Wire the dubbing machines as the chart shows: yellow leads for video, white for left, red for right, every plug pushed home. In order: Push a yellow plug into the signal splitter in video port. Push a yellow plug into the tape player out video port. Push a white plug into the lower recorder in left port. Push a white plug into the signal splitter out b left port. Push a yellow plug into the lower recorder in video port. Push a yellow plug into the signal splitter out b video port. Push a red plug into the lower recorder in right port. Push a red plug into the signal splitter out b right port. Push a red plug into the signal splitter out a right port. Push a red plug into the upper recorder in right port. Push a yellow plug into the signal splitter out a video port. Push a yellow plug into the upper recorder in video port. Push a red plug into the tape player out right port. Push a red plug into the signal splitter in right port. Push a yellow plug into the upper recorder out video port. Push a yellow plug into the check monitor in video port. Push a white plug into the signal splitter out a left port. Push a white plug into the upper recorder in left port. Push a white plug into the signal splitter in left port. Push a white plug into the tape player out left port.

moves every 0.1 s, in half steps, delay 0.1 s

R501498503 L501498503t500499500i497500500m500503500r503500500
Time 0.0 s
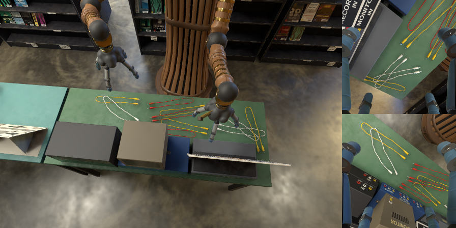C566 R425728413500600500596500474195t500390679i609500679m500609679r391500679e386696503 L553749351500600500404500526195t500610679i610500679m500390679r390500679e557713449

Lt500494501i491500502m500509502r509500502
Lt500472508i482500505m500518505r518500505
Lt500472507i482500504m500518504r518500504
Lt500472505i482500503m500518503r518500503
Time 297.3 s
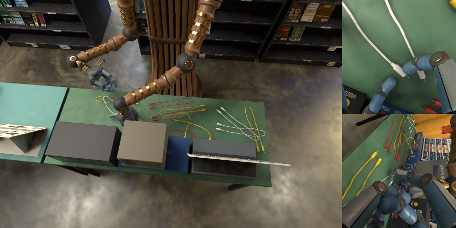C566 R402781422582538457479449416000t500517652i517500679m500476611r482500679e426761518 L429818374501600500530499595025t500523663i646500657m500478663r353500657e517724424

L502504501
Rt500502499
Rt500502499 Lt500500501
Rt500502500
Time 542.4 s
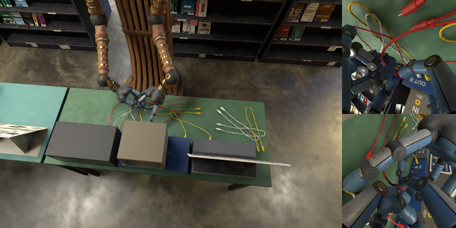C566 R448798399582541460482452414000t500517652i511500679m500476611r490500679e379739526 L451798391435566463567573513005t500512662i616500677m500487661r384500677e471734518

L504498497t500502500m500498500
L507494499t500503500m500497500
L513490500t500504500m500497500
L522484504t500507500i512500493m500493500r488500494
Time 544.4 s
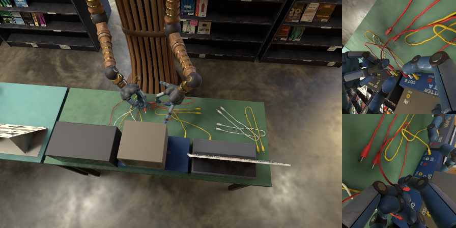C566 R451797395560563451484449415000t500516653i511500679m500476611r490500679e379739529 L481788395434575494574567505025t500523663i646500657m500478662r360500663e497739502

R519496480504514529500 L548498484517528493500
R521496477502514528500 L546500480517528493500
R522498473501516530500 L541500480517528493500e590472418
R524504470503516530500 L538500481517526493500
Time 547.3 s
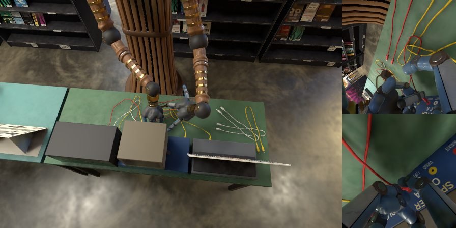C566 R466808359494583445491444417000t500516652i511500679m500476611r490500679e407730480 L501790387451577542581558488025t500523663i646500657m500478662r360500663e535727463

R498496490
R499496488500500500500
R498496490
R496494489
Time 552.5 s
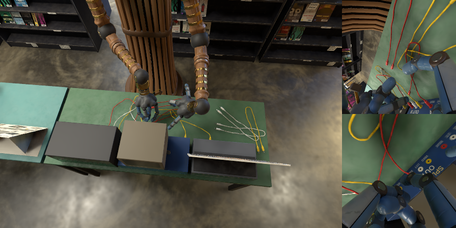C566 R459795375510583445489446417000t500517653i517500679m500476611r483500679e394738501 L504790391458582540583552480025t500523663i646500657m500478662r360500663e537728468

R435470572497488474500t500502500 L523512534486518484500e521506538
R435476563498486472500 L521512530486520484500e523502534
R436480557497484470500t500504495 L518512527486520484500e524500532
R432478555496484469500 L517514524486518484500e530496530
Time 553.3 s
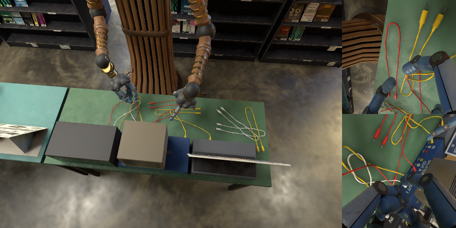C566 R433784402555567449485448416000t500517652i517500679m500476611r483500679e375737541 L514797403490596526581523447025t500523663i646500657m500478662r360500663e548728485

R424490549498484468500 L508526520485518486500e551474510
R428494546497484470500t500502498 L505526516488518487500
R433498540496486471500t500502499 L504524511489514490500
R444500532498488477500 L503520508491510491500
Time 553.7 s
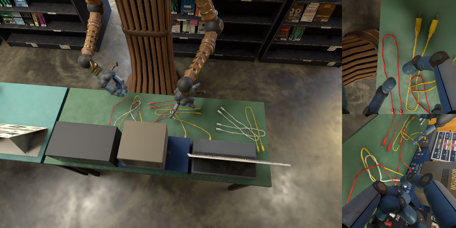C566 R418781413574551456484450415000t500517652i517500679m500476611r483500679e372735548 L516804407504599516575508434025t500523663i646500657m500478662r360500663e558724489

R456500525497490483500t500502500 L503514508493508492500
R475500514498494490500t500502500 L501508507496506496500
Rt500502500
Rt500503498
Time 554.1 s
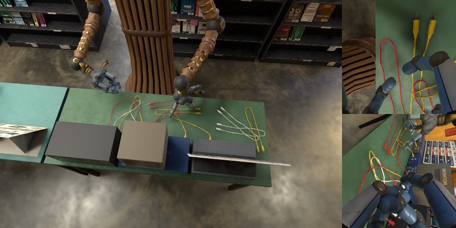C566 R409781418582540460483451415000t500516655i517500679m500476611r483500679e372735547 L517807408511599511570500429025t500523663i646500657m500478662r360500663e561723490

Rt500504495 L500498500
L500500500
Rt500504494 L499514502
L499530502
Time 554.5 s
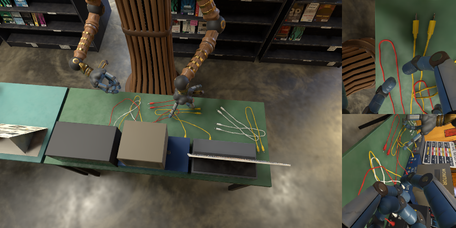C566 R409781418583540461483451414000t500516654i517500679m500476611r483500679e372735546 L517808408510599511570500429025t500523663i646500657m500478662r360500663e561723490

L499532502
L502526501
Rt500502498 L513514497
Rt500502499 L524504492r494500495
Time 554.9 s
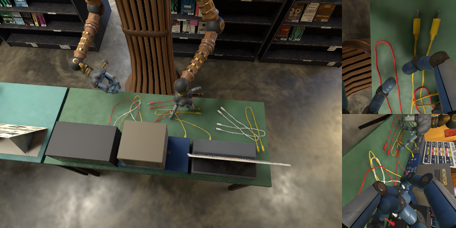C566 R409781418583540461483451414000t500517652i517500679m500476611r483500679e372735546 L517814408510599511570500429025t500523663i646500657m500478662r359500662e559723489

L536500487r494501495
Rt500502499 L542498483r495501495
Rt500502499 L544496479r498501498e508494493
Rt500502500 L542496479
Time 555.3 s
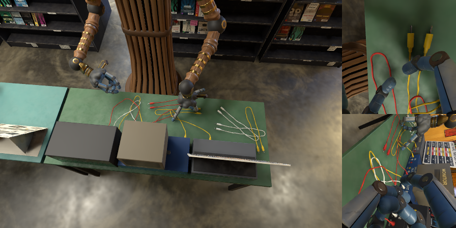C566 R409781418583540461483451414000t500517653i517500679m500476611r483500679e372735546 L525815405510599511570500429025t500523663i646500657m500478662r354500657e562722489

Rt500502500 L543496481r501500501
Rt500502498 L544496479
Rt500504495 L544498479
Rt500504494 L540498478
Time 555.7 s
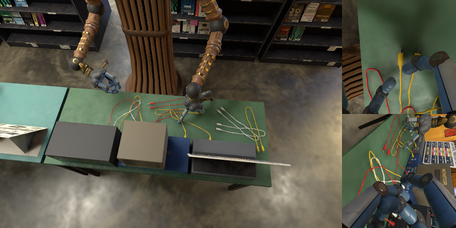C566 R409781418583540461483451414000t500515656i517500679m500476611r483500679e372735546 L535814400510599511570501429025t500523663i646500657m500478662r354500657e565720486

Rt500504495 L536498478
Rt500503496 L530496481
L518478491
L499458506
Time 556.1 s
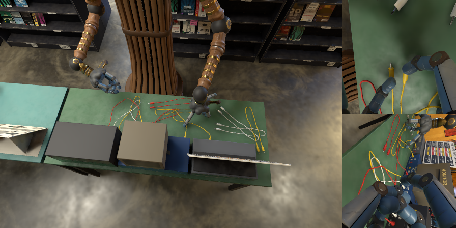C566 R409781418583540461483451414000t500517652i517500679m500476611r483500679e372735546 L543814395510599511570501429025t500523663i646500657m500478662r354500657e567717483

L470454537
Rt500502499 L446462567
L437476585e514500552
Rt500502499 L440492589e546472525
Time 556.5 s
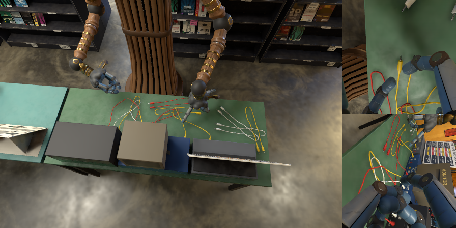C566 R409781418583540461483451414000t500517652i517500679m500476611r483500679e372735547 L538806401510599510570500429025t500523663i646500657m500478662r354500658e569717490

Rt500502499 L463500560e542468501
Rt500502500 L488500523
Rt500502500
hold
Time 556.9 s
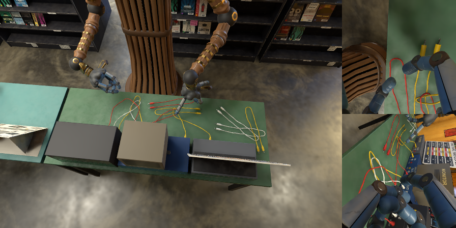C566 R409781418583540461483451414000t500516655i517500679m500476611r483500679e372735546 L530805414511599510570499429025t500523663i646500657m500478662r354500658e576713493

Rt500504495 L496500504
L489514517
Rt500504494 L484530528
L485538526
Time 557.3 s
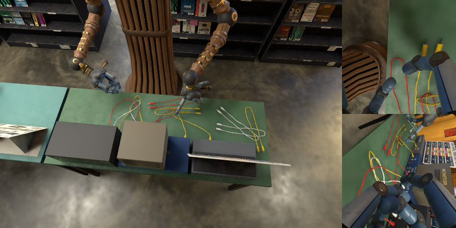C566 R409781418583540461483451414000t500516654i517500679m500476611r483500679e372735546 L529806415510599511570500429025t500523663i646500657m500478662r354500658e575713494

L493536514e503498495
L508524502e520480479
L524508496
Rt500502499 L533498492
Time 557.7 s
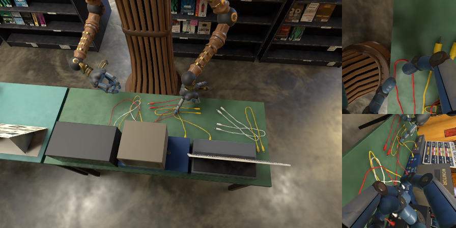C566 R409781418583540461483451414000t500517652i517500679m500476611r483500679e372735546 L528814418511599511570500429025t500523663i646500657m500478662r354500658e576712492

L540496487
Rt500502499 L543498486
Rt500502499 L544500484
Rt500502500 L546500480
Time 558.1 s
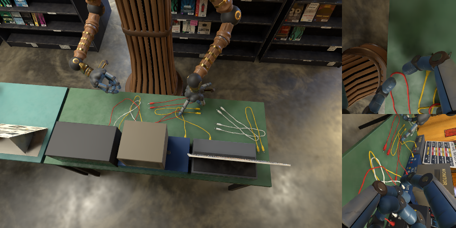C566 R409781418583540461483451414000t500517653i517500679m500476611r483500679e372735546 L536814415510599511570500429025t500523663i646500657m500478662r354500658e580709492

Rt500502500 L544500479
Rt500502498 L541502476
Rt500504495 L537500476
Rt500504494 L531500478
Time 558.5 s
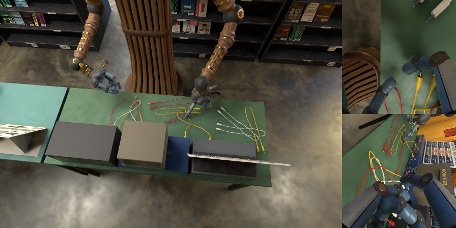C566 R409781418583540461483451414000t500515656i517500679m500476611r483500679e372735546 L546815410510599511570501429025t500523663i646500657m500478662r353499657e582706490

Rt500504495 L525498481
L507480490r502501502
L491458500
L463448502
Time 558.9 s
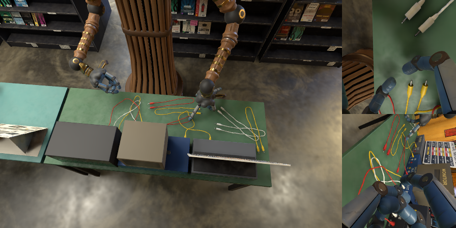C566 R409781418583540461483451414000t500517652i517500679m500476611r483500679e372735546 L551813406510599510570501429025t500523663i646500657m500478662r353500657e583704487

L437452500e489508490
Rt500502498 L414468493r500500499
Rt500502499 L397484487
R497500501 L391492481500500500500r499500499
